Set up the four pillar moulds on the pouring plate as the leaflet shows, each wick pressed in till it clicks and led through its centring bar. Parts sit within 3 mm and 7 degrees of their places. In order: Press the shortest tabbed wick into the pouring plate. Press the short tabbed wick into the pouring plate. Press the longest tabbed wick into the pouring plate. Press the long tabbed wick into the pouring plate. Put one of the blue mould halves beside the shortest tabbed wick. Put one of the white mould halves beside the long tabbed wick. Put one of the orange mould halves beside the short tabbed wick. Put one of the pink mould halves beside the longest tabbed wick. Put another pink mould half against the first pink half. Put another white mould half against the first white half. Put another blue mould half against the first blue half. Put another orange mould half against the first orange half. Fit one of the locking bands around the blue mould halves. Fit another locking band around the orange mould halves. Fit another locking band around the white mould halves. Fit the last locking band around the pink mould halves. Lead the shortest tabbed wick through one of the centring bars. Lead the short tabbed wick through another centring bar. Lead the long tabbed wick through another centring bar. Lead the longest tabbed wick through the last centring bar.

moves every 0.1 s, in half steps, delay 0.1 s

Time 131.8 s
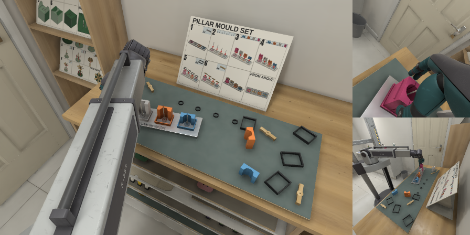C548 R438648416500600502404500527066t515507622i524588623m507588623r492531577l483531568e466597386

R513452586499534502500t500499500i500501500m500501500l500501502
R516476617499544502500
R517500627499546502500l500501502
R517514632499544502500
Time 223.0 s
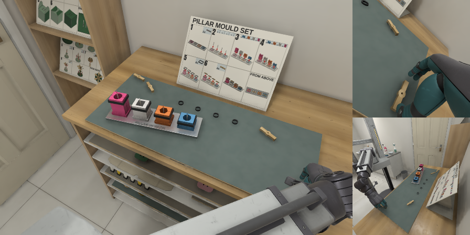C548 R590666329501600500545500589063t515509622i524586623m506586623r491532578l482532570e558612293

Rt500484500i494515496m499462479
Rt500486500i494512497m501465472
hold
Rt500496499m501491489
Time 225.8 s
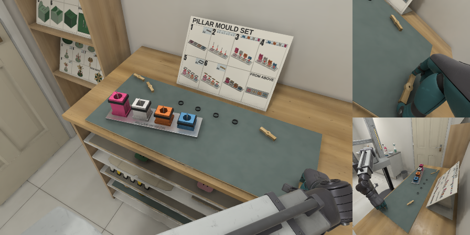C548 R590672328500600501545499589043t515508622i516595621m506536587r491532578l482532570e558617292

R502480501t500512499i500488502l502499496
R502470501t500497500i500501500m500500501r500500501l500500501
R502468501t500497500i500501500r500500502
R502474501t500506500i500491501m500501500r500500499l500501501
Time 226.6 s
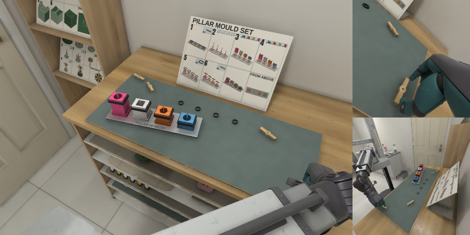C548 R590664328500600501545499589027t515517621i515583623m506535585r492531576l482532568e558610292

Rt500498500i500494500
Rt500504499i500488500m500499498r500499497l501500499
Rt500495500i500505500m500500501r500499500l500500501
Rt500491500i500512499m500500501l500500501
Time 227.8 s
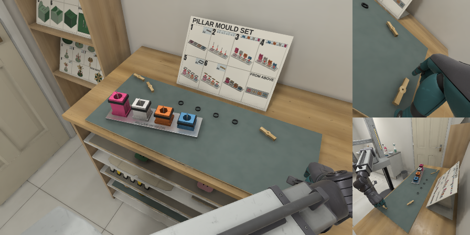C548 R591665330500600500545500589050t515500622i515594621m506536587r492531578l482532570e559611294

R502512504
hold
hold
hold
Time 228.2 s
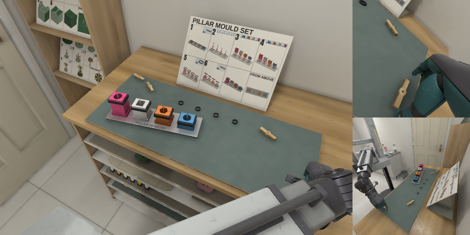C548 R591666331500600500546500589050t515500622i515594621m506536587r492531578l482532570e559612294

R502510501500502500500
R502522501t500502500i500498500
R502526501t500505500i500495501
R502524501t500508500i500492501
R502518501t500510500i500493501
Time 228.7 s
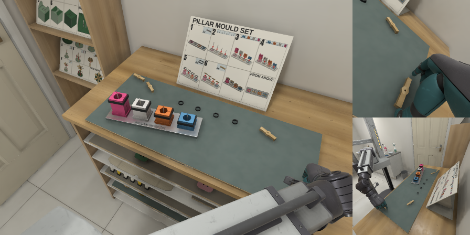C548 R591670331501600500547500588046t515503622i515591622m506536587r492531578l482532570e559616294

R502512501t500509500i500492501
Rt500501500i500489501m500500499r500500499
Rt501504500i501484500m500499496r500499496l501500497
Rt501510500i501482500m500498496l502499496
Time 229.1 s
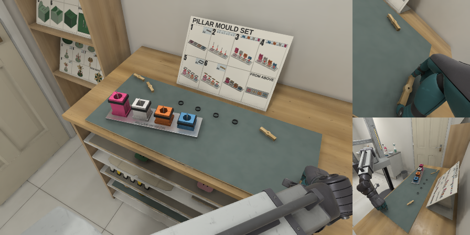C548 R591672331501600500547500588040t515506622i515584623m506536587r492531578l482532570e559617294

Rt501514500i501487500m500498496r500499496
Rt501516499m500498496r500499496l502499496
Rt501515499m501498496r500499496l501499496
Rt501513499i501486499m501499496r500499496l501499496
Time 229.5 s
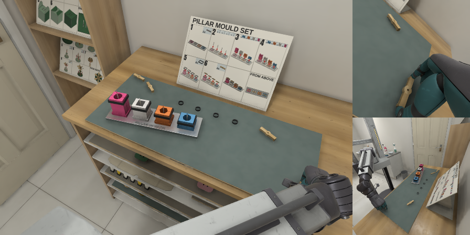C548 R591672331500600500547500588038t515505622i515583623m506534581r492530574l483531565e559617294

Rm500499496r500499496l501499496
R502494501m500499496r500499496l501500497
R502484501i501485500m500499496r500499496
R502474501t500512499m500499496r500499496l500501498
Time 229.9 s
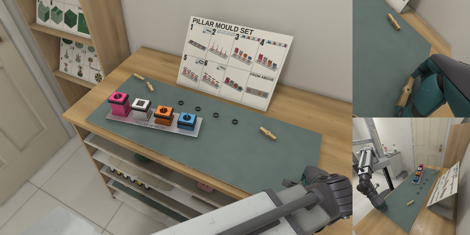C548 R591671331501600500547500588037t515506622i515583623m507532576r492529569l484530560e559615294

R502468501
R500470500m500500497r500500496l500501498
R502478501
R502490501
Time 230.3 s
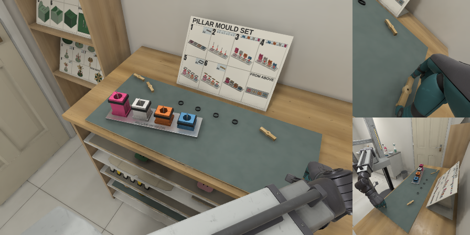C548 R591665331501600500547500588037t515506622i515583623m507532572r492528566l483531557e559611294

R502498501m500501498r500501498
hold
hold
R486490513502490501500
R466478527501476498500
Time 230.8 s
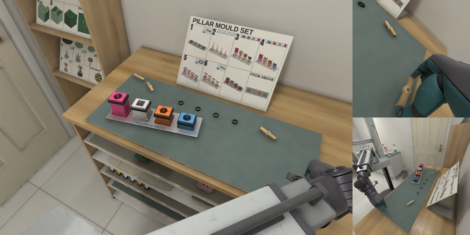C548 R591664331500600500546500589038t515506622i515583623m507533570r492529565l483531557e559610295

R440476549501454498500
R418480566501438498500
R405482577500430500500
R399482581500428500500
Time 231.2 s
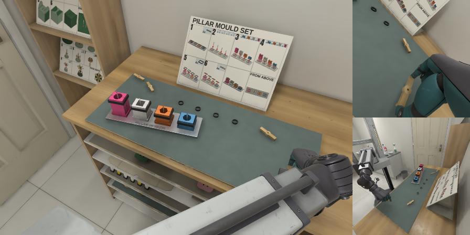C548 R577660342502600501513499599038t515506622i515583623m507533570r492529565l483531557e554606303

R398484582500430500500
R400484583502432501500
R400484583501434503500
R401484582501438503500
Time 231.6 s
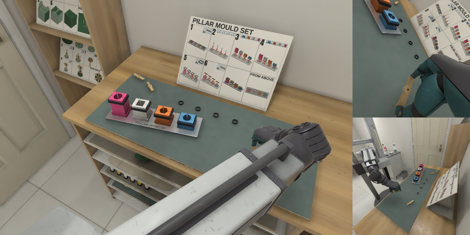C548 R556656358503600501464500593038t515506622i515583623m507533570r492529565l483531557e548603320

R398484582500440500500
R399484581500440500500
R398484582501442503500
R401484582501446503500
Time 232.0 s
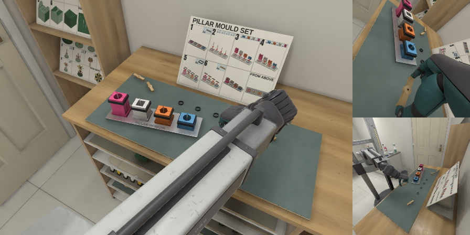C548 R535653375504600502428501570038t515506622i515583623m507533570r492529565l483531557e538600341

R401482582502450501500
R405484577502452501500
R418488568501460503500
R431494557499468502500
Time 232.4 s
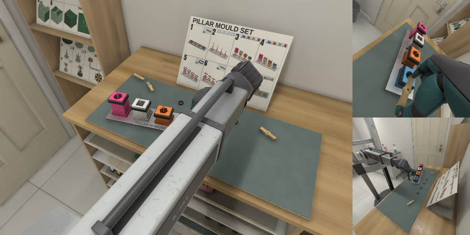C548 R514649391503600503408501540038t515506622i515583623m507533570r492529565l483531557e526598362

R455504539498476503500
R474510522497484505500
R491508511498492503500t499512500r499500498
hold
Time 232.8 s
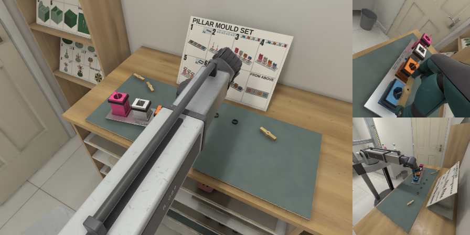C548 R505650398501600501403500526038t515506622i515583623m507533570r492529565l483531557e522599372

hold
hold
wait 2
R504500498
hold
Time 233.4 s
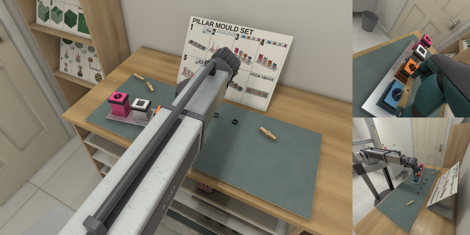C548 R505650399501600501403500525038t514504622i515582623m507533570r492529564l483531556e522599372

hold
hold
R500504500499502502500t502514499i501487500
R499510502498504503500
R499514502
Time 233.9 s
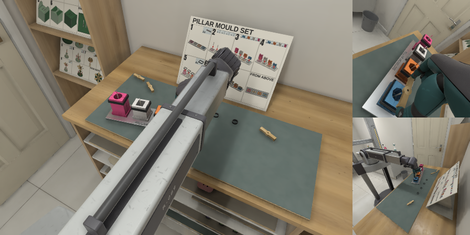C548 R505651399500600501404500526038t514505622i515583623m507533570r492529564l483531556e522600372

R502516501
R503518499502500501500
R503520499
R501522498
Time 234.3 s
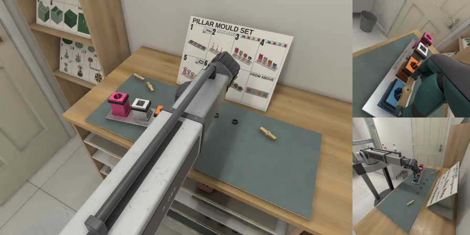C548 R505655399499600501404499527038t515505622i515583623m507533570r492529564l483531556e522604372

R501524498
R503518499
R503512499t500509500i500489500r500500499
R503508499t500503500i500496500
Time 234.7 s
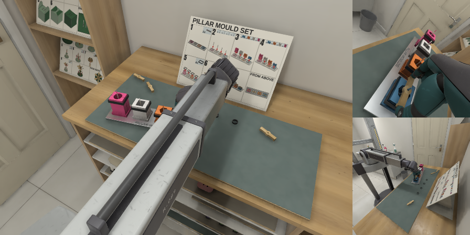C548 R505659399499600501404499527038t515505622i515583623m507533570r492529564l483531556e522607372

R503506499t500499500i500501500r499500500
Rr499500500
Rt500499500i500501500r500500499
Rt500499500r500500499
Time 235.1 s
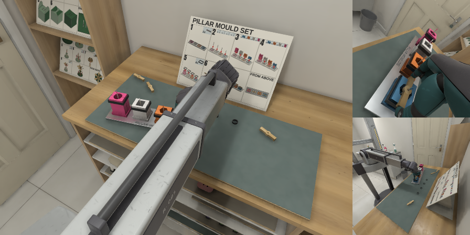C548 R505660399499600501404499527041t515504622i515585623m507533570r491529565l483531556e522608372

Rt500497500i500502500
Rt500495500i500507499m500500505r500500503l500499504
Rt500497500m500501510r500501507l499500505
Rt500500499m500502511r500501505l500501510
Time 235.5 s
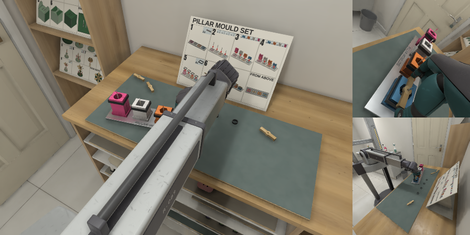C548 R505660399499600501404499527047t515500622i515590622m507533573r492529567l483531558e522608372

Rt500502500m499503510l500500507
Rt500502500m499502507r499502507l500501505
R504488498500502500500m500502505l500502504
R505468499503504499500r500501503l500502504
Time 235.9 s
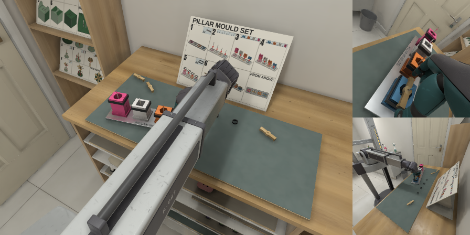C548 R505660399499600501404499527048t515501622i515593622m506535585r491530575l482531566e522607372

R529454494503512499500r500501502
R566450489503522499500i500501500r500500501
R596464485501528498500t500499500i500502500l500500501
R613484484500532500500l500500501
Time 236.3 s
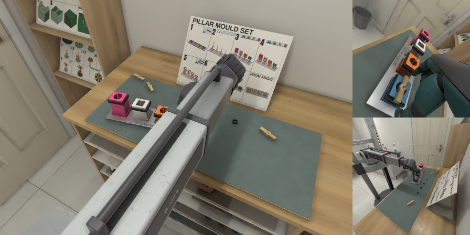C548 R513651397500600503407499538049t515501622i515593621m507536586r491531578l482533569e531599366

R620500483500534500500
R623506482500532500500
R621508481498530499500
R622508480498528499500l500500501
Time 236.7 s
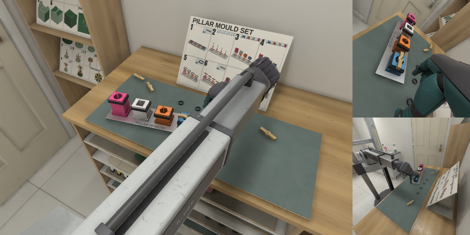C548 R538651394500600503419499558050t515501622i515594621m507536586r491531578l482533570e550600359

R621510481498528499500
R623512482500526500500
R618522482500524500500
R609532482498520499500
